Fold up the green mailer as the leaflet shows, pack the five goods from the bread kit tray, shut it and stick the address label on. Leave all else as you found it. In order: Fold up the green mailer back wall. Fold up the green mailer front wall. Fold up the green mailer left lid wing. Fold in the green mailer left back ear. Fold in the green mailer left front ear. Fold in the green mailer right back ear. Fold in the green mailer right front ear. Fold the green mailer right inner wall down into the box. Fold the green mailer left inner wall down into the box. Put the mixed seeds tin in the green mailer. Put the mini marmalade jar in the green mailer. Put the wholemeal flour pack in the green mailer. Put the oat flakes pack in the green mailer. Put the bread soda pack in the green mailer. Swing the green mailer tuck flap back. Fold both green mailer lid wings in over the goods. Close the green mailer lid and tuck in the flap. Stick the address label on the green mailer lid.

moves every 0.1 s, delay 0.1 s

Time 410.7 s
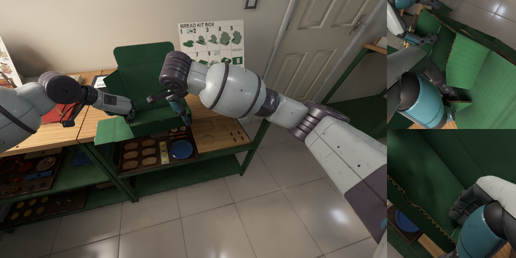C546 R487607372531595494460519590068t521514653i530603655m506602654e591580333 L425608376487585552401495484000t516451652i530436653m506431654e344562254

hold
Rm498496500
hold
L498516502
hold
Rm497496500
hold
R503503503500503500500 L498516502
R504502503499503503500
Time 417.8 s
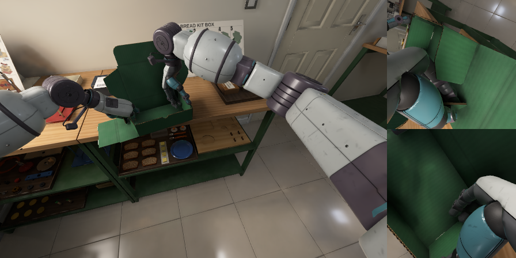C546 R485601390550578463446561558076t521511654i530607655m507608654e571560344 L425612376487585551401495484000t516453653i529439651m507432654e344564254

R502502505500500500500
R502502505m499502500
hold
hold
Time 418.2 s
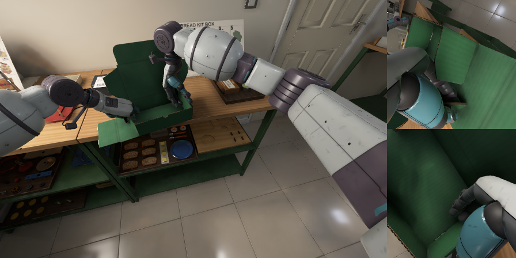C546 R486600390550578464446561557083t521506654i530610655m506610655e571559344 L425611376487585551401495484000t516453653i529439651m507432654e344564254

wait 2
R500502503500502500500
R500503503500504499500t500501500m499500500
R499503503500506499500t500504500i500498500m499498500
R499505503499506499500t501508500i500495500m499497500
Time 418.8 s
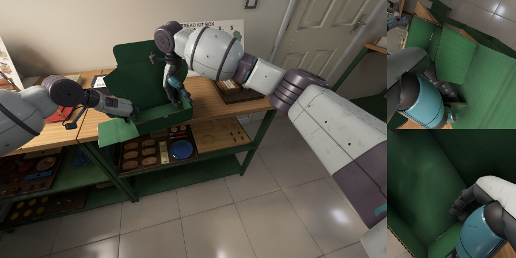C546 R486600390549579462447561559083t521507654i530610655m506610654e571559344 L425611376487585551401495484000t516453653i529439651m507432654e344564254

R500506503t501508500m499496500
R500507503t500497500i500501500m499500500
R500507503
R500508503499502499500t499493499m499502500
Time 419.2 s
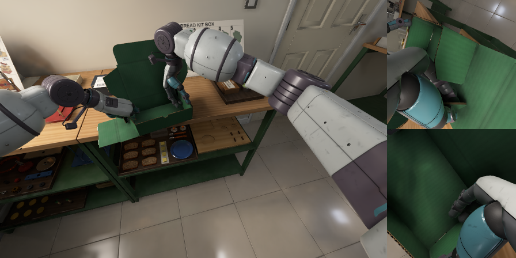C546 R485601390548579461449561560079t522509654i530608655m506608654e571560344 L425611376487585551401495484000t516453653i529439651m507432654e344564254

R500508503t499496499
R501508503t500497499
R501508503m499503501
Rt500499500
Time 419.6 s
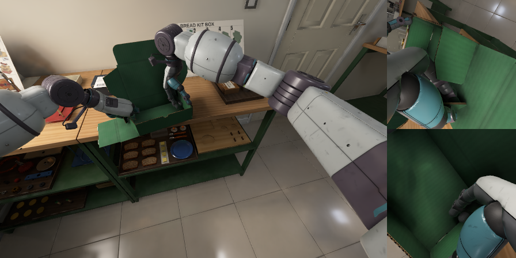C546 R485602391547579461449561561084t521504653i530609655m506608654e572561344 L425611376487585551401495484000t516453653i529439651m507432654e344564254

R500507503t500500501m498503501 L498516501
Rt500501501m498502500
Rt500502501
Rt500501501i500501500
Rt500505501i500499500m500499500
Rt500509500i500496500m500497499
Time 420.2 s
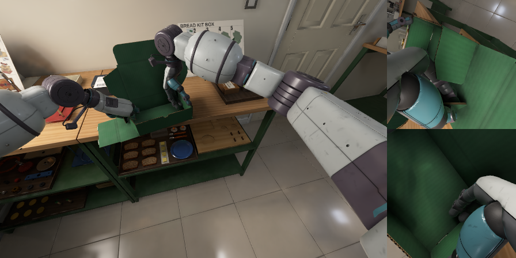C546 R485603391547579461449561561085t522504654i530609655m506609655e571561344 L425611376487585551401495484000t516453653i529439651m507432654e344564254

Rt500515500i499492500m500495499
R502505503t500522499i499489500m500493499
R502504502t500519500i500492500m500495500
R503502502499500499500t499512500i500499500m499497500
R503501502499499499500t499505500i500506500m499499500
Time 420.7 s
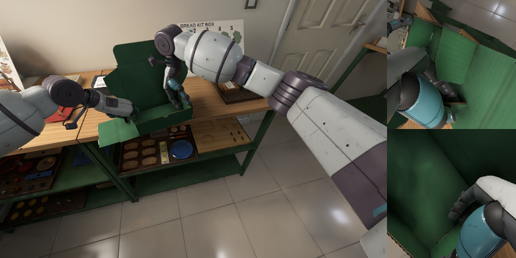C546 R485602390548578460450562560073t523509654i530598655m507607654e571561344 L425611376487585551401495484000t516453653i529439651m507432654e344564254

R503501502m499499500e504494500
R503500502500498500500t498500500i500505500m499499500
R503499502500498500500t498499500i500503500m499498500e506491500
R503501501500498500500t498498500
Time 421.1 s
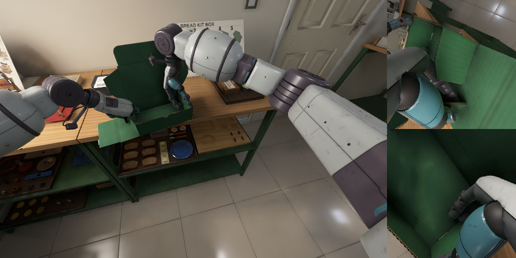C546 R486602390549578461448563558075t523511654i529604655m507609655e572559344 L425611376487585551401495484000t516453653i529439651m507432654e344564254

R503502502501498501500t498499500m499496500
R503504502502499501500t498504500i500498500m499498500
R502505502502500501500t499506500i500497500
R501505502502501501500
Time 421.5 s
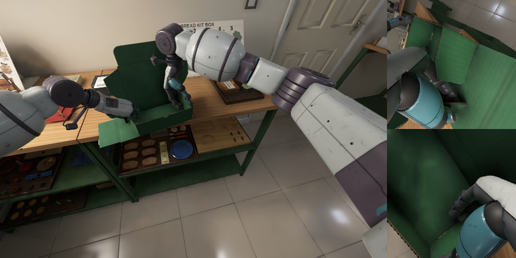C546 R487602390549579463446561558077t523510654i529605655m507609655e574558344 L425611376487585551401495484000t516453653i529439651m507432654e344564254

R502506503502501502500
R502508503502501502500
R502509503503501503500
R502510503
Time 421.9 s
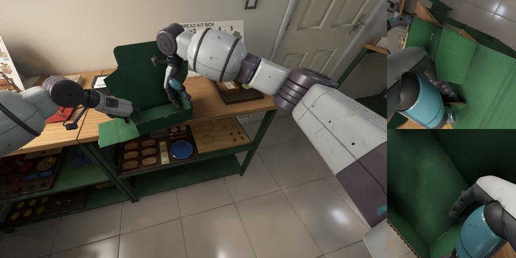C546 R486602390548580464445559559076t523509654i529603655m507609655e575559344 L425611376487585551401495484000t516453653i529439651m507432654e344564254

R503511502503500503500t499508500i500499500
Rm499499500
R503511502503500503500t499510500i500498500
R503512502t499512500m499498500
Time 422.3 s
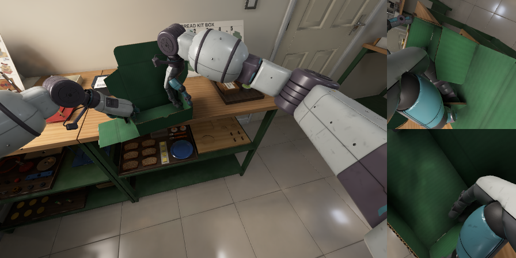C546 R486602390546582465444557560077t523508653i529602655m507608655e576559344 L425611376487585551401495484000t516453653i529439651m507432654e344564255

Rt499513500i500497500
R504512501t499515500m499497500
Rt499516499i500497499m499496499
Rt500517499i500496499
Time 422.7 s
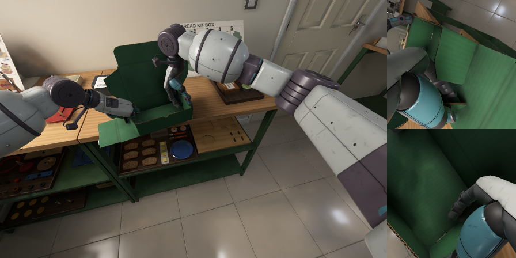C546 R486602390546582466444556561075t522508653i529599655m506608655e576560344 L425611376487585551401495484000t516453653i529439651m507432654e344564255

Rt500518499i500496499m500495499
Rt500520500i500496500m500494500
R503512502i500496500m500493500
R502511502501500501500t500517500i500499500m499495500
R499507502499499499500t500513500i500503500m499498500
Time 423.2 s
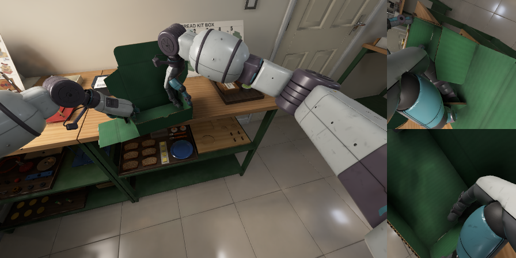C546 R486602390546582466444556561069t522510653i529594654m507604654e576560344 L425611376487585551401495484000t516453653i529439651m507432654e344564255

R496504501498498499500t500507500i500507501
R489503500499500500500t499499500i500512501m499503500
R483502499501504502500t499501500i500506500m499500500
R481504499504507505500t499496500i500506500m500503500
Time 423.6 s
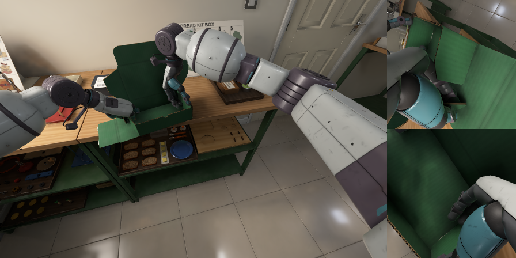C546 R484602389547581464445559559070t522513653i529603655m506604654e572559344 L425611376487585551401495484000t516453653i529439651m507432654e344564254

R485505500507508508500t500499500i500501500m500501500e509506497
R490507501509508510500t500498500i500502500
R494506503509508510500
R495507504510507510500
